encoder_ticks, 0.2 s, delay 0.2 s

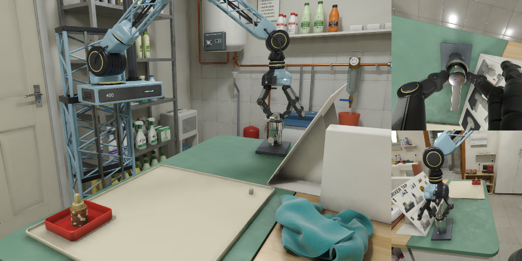R joints -17 47 18 85 -18 50 17, 741 371 1003, 3 1 -100, 92 40 3, 32, tips 0 -28 175, 30 98 175, 0 27 178, -30 103 174. Torso joints 581. Camera 1378 -645 1216, -72 65 -23, 68 74 -2
1856,2579,2257,3010,1847,2615,2244,32,0,-28,175,30,98,175,0,27,178,-30,103,174,581

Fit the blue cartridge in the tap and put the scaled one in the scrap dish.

1855,2579,2257,3011,1848,2615,2245,34,0,-30,175,30,98,176,0,28,178,-30,100,175,581
